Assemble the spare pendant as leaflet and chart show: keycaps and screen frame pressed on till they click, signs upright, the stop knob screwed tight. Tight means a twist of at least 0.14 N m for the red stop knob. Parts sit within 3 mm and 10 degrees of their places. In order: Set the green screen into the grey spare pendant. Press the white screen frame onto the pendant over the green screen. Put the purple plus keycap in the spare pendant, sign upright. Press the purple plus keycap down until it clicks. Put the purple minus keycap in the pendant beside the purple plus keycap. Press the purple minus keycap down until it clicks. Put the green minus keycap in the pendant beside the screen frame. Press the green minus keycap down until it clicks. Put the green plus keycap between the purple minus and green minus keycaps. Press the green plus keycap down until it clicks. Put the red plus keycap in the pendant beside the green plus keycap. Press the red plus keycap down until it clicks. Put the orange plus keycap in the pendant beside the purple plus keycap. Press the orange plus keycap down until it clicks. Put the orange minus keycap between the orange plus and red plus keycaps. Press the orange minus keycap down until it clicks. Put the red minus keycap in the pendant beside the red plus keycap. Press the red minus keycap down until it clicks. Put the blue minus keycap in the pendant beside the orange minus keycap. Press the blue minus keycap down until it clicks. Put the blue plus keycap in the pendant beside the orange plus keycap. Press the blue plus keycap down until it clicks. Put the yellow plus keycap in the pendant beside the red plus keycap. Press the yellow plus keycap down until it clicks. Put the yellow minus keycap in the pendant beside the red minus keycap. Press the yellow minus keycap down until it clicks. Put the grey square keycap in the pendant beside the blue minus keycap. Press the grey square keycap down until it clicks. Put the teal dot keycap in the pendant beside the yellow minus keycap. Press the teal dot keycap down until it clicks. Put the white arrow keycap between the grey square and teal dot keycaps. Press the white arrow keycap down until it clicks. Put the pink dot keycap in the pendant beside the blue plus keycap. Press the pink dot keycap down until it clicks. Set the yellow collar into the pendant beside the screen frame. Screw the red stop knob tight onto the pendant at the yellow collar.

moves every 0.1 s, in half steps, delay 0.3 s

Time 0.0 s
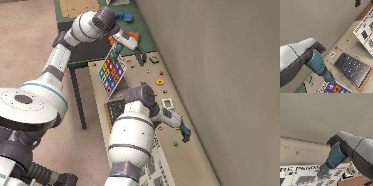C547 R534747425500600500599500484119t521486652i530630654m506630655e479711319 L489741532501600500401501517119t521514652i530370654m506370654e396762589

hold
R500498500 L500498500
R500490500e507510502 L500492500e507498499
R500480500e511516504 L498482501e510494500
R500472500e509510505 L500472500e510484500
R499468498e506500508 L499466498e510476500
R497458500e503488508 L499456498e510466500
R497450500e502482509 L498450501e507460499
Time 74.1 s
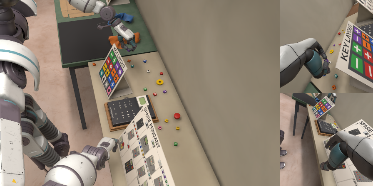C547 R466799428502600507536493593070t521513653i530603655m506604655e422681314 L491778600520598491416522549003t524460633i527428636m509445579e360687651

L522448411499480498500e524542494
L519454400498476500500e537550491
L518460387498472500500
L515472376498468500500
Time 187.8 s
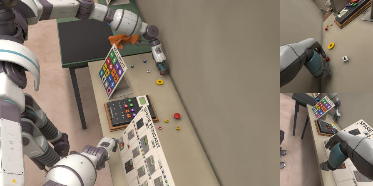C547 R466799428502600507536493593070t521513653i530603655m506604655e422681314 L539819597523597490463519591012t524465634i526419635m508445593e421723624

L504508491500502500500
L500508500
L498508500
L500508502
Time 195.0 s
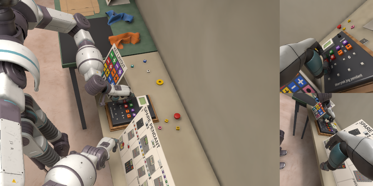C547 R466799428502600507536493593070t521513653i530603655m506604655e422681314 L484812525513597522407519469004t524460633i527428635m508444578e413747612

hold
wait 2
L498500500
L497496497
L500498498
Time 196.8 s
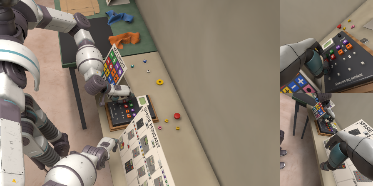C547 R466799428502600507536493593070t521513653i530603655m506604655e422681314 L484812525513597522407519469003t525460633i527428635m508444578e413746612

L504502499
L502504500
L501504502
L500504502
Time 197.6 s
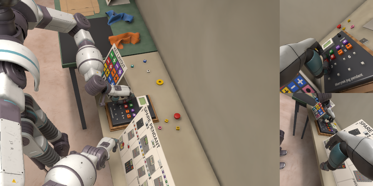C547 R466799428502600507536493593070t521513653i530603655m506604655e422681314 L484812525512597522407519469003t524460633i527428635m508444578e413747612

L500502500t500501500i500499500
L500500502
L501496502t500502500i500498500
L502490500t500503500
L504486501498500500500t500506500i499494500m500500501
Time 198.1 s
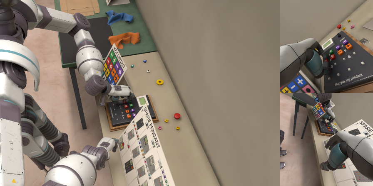C547 R466799428502600507536493593070t521513653i530603655m506604655e422681314 L484812525512597522407519469004t524460633i527427635m508444578e413747612

L505484503494500499500t500503500i499493500m500501506
L512490509487500495500t500501500i499495500m500500507
L518496511481500493500m500500507e481484528
L519502513481500493500m500500507e479482528
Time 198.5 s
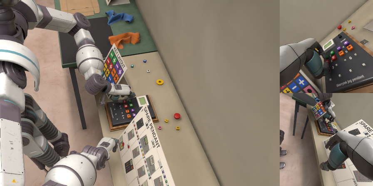C547 R466799428502600507536493593070t521513653i530603655m506604655e422681314 L485810525513597521407519469011t524465633i526422635m508444580e412746613

L518502511483500494500m500501506
L511508507489500495500m500501505
L501516502494500499500m500500502
L500516500m500500502
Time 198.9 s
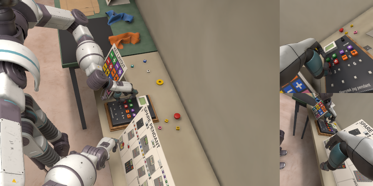C547 R466799428502600507536493593070t521513653i530603655m506604655e423681314 L488809527517598510408519467011t524464633i526420635m508445589e409743617

L502518500
L502518500
Lt501502503
hold
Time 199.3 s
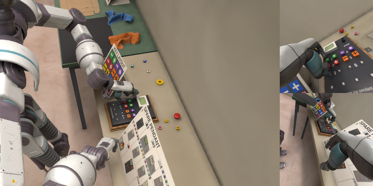C547 R465799428502600507536493593070t521513653i530603655m506604655e422681314 L489811527518598506408519466010t524463632i526420635m508445592e407743618

Lt501503504
L503512503t502503505
L503500503
L501486502t502505505i500499500
L502478500e507490504
L504466501502502499500
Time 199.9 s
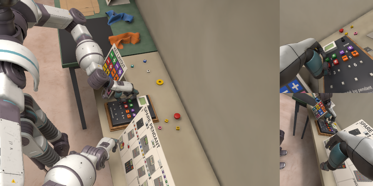C547 R465799428502600507536493593070t521513653i530603655m506604655e422681314 L489811527517598506408518466009t523462631i526420635m508445593e407743618

L509436504502508500500t499499499
L513408505501516502500t499498498e511448532
L521384514500524500500t499498498e509424546
L523382522500530502500e501410554
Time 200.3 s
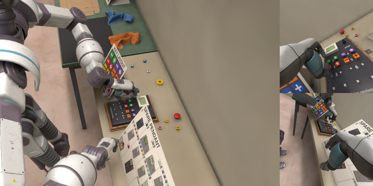C547 R466799428502600507536493593070t521513653i530603655m506604655e422681314 L490805527518598507407519467014t525467636i526419636m508445593e408740620

L526384537499534504500t500500499e482400564
L526388552499538504500e462390569
L523400572499542504500e436384573
L519416589497546503500e412386571
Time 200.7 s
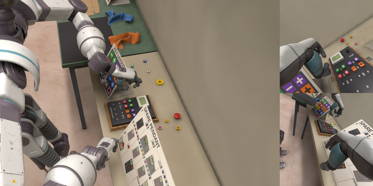C547 R466799428502600507536493593070t521513653i530603655m506604655e422681314 L494783530518598504403518484012t524465634i526419636m508445593e408723631

L512438606495548503500e393392564
L506458615495546503500
L500480614495540503500
L496496606495536503500
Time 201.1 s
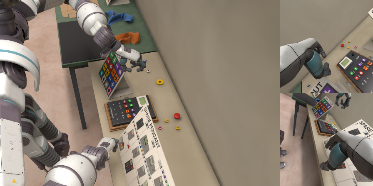C547 R466799428502600507536493593070t521513653i530603655m506604655e422681314 L498764545516599500402516514013t524465633i526419636m508445593e393700645

L494508597495532503500
L491518593496530501500e450462510
L488528590496528501500
L484536589498526501500
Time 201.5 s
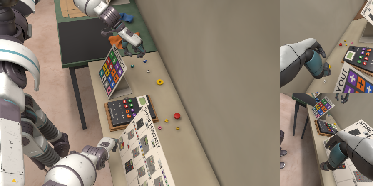C547 R466799428502600507536493593070t521513653i530603655m506604655e422681314 L497760567513599494410515541013t524465633i526419636m508445593e376688650

L476548587498528501500
L470558587500528502500
L464572586498528500500
L457584582498528500500
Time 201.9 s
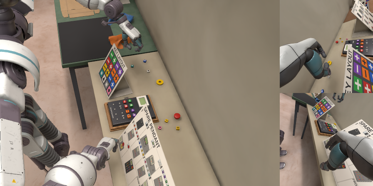C547 R466799428502600507536493593070t521513653i530603655m506604655e422681314 L495765583512599490418515556013t524465633i526419636m508445593e370685651

L454594575500526498500
L452596568500524498500e499524498
L449602562500522498500e503526497
L450602558500520498500e505530495
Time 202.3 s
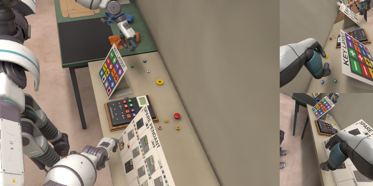C547 R466799428502600507536493593070t521513653i530603655m506604655e422681314 L486781602509599486433516572013t524465633i526419636m508445593e364690650

L450602549500518498500e506534493
L452600544500516498500e510538492
L461586531500514498500e510534492
L474564522500510498500e512528493
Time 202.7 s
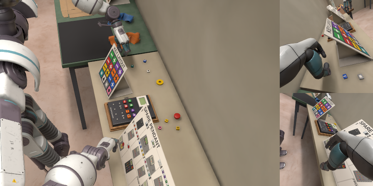C547 R466799428502600507536493593070t521513653i530603655m506604655e422681314 L476802615509598485445518582013t524465633i526419636m508445593e365696649

L487538511
L493520504
hold
hold
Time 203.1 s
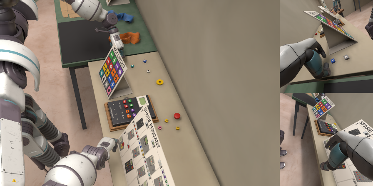C547 R466799428502600507536493593070t521513653i530603655m506604655e422681314 L469818621510598483453519586013t524465633i526419636m508445593e367702648

hold
hold
hold
hold
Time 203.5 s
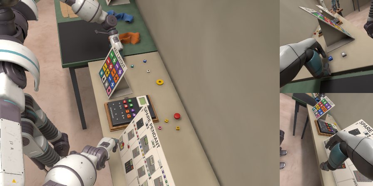C547 R466799428502600507536493593070t521513653i530603655m506604655e422681314 L468819621509598484453519586013t524465633i526419636m508445593e367702648

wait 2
L490502481498496500500
L480506466498494501500
L482508473
L492508490500498500500
L499510498
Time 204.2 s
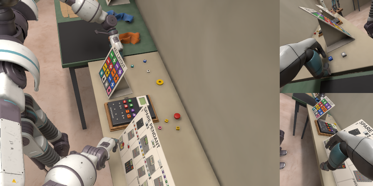C547 R466799428502600507536493593070t521513653i530603655m506604655e422681314 L467820618509598483451519585013t524465633i526419636m508445593e365702648

L500512500
L502508500
L500506500
hold
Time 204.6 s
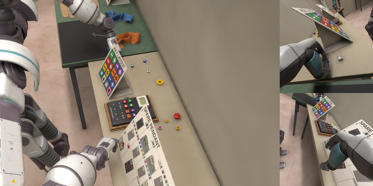C547 R466799428502600507536493593070t521513653i530603655m506604655e422681314 L465821616509598483450519584013t524465633i526419636m508445593e365703648

hold
hold
hold
L502502500t500497500i500504500
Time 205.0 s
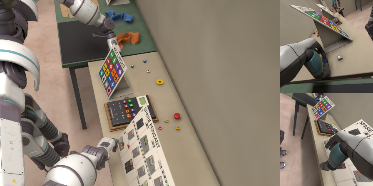C547 R466799428502600507536493593070t521513653i530603655m506604655e422681314 L465822616509598483450519584012t524465633i526419636m508445593e365703648

L502500499t500496500i501505500
L502500499i501505500
Lt500497500i501505500
Li500505500
Lt500498500i500505500
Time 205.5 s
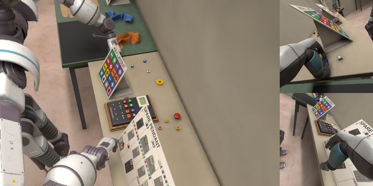C547 R466799428502600507536493593070t521513653i530603655m506604655e422681314 L466822616509598483450519584007t524462633i527423636m508445593e366703648

Lt500502500i500501500
Lt500498499i501503498m500500499
Lt500494497i501506496m500501496
Lt501491496i501508495
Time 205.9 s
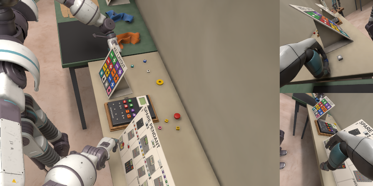C547 R466799428502600507536493593070t521513653i530603655m506604655e422681314 L466822616509598483450519584004t524461633i527427636m508445593e366703648

Lm500500496
Lt502490496i502509496m500500496
Lm500500496
L500494500m500500496
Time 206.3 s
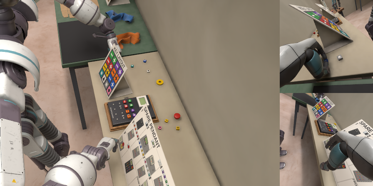C547 R466799428502600507536493593070t521513653i530603655m506604655e422681314 L466822616509598483450519584003t524460633i527428635m508446589e366703648

L500488500m500500496
L502480500
L505470497500498500500m500500496
L519442488498494501500
